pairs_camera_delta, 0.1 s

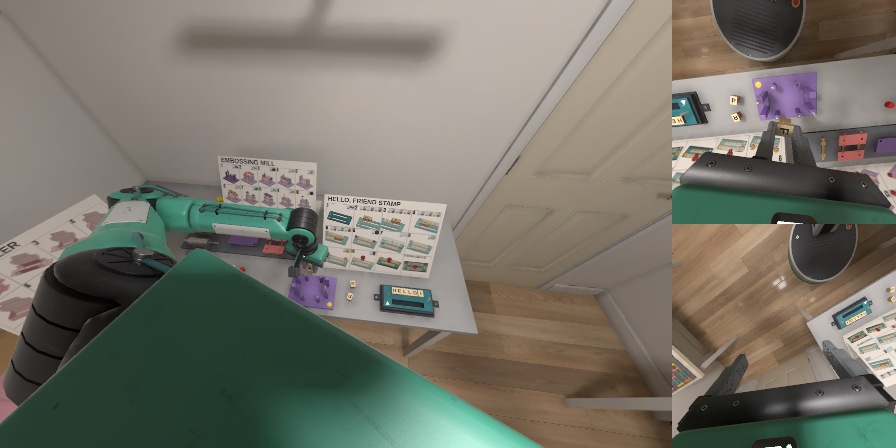R 530 173 279, 0 62 78, -88 -38 30, 110. L -80 135 703, 0 62 78, -92 -31 25, 23. Base. Head 29 52. Camera 821, 0 -62 -78

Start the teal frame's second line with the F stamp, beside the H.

R: position x=+0 y=+0 z=+0 rotation rx=-0.1 ry=+0.0 rz=+0.0 | L: position x=+30 y=+5 z=-3 rotation rx=+0.0 ry=+5.5 rz=+7.1 grip=-23 | base forward=+0 left=+0 turn_left=+0.0
